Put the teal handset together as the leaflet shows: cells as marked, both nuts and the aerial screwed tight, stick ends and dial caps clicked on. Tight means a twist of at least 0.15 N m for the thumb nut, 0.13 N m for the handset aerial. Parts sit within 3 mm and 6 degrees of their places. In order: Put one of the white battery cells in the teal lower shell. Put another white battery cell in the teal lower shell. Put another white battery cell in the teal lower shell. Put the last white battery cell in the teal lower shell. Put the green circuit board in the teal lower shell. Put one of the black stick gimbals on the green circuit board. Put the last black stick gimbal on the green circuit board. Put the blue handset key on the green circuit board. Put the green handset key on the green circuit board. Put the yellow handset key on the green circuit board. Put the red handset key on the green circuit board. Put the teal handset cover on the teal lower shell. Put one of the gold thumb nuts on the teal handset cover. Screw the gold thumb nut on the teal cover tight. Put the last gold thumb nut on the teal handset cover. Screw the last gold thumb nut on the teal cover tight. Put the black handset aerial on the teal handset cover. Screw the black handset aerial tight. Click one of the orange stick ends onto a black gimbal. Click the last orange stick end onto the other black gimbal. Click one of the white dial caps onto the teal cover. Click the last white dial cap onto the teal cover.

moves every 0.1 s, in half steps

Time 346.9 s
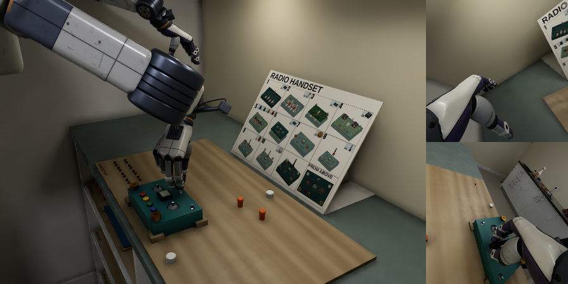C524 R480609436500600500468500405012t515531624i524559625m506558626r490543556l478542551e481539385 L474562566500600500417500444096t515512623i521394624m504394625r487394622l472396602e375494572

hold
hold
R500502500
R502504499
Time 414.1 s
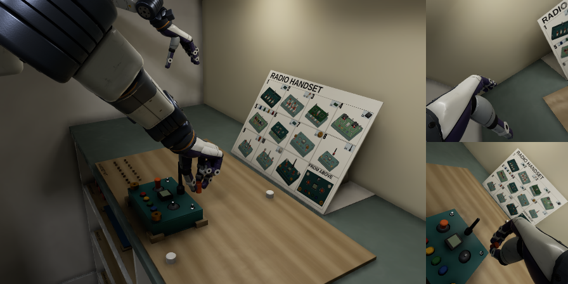C524 R491602422501600502565498576007t515534624i523555625m506557625r490541557l479540552e462508335 L474562566500600500417500444096t515512623i521394624m504394625r487394622l472396602e375494572

R408514499502500501500r499501499
R448518498
R479518498t500508497m500496498r500502499l500501499
R494516500t500506499i500497499m500497499
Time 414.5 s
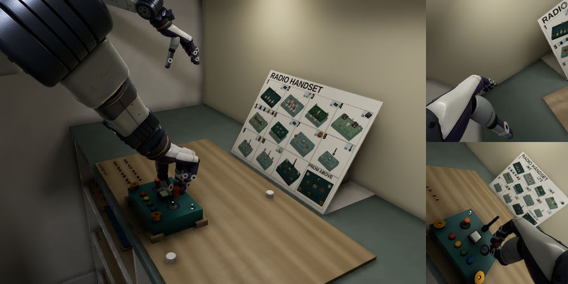C524 R479605422501600503565497576007t515534624i523555625m506557625r490542556l478542551e461508334 L474562566500600500417500444096t515512623i521394624m504394625r487394622l472396602e375494572

R500510500
R500506500
hold
R500502500
R500502500
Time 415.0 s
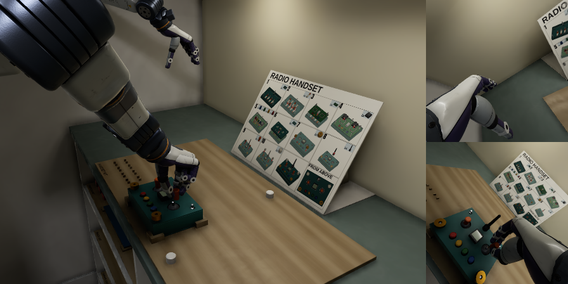C524 R479606422501600503565497576007t515534624i524555625m506557625r490543556l478542551e461509335 L474562566500600500417500444096t515512623i521394624m504394625r487394622l472396602e375494572

hold
hold
hold
R498502501
R494504502
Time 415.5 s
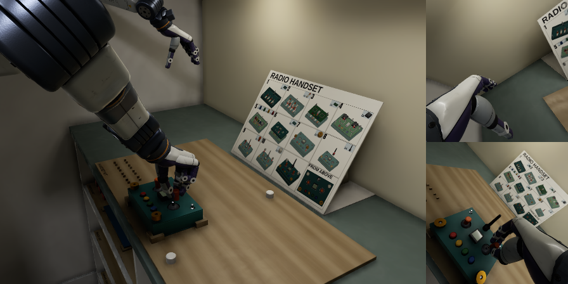C524 R479607422501600503565497576007t515534624i524555625m506557625r490543556l478542551e461509335 L474562566500600500417500444096t515512623i521394624m504394625r487394622l472396602e375494572

R490506503
R490506503500498500500
R492506502
R496508499
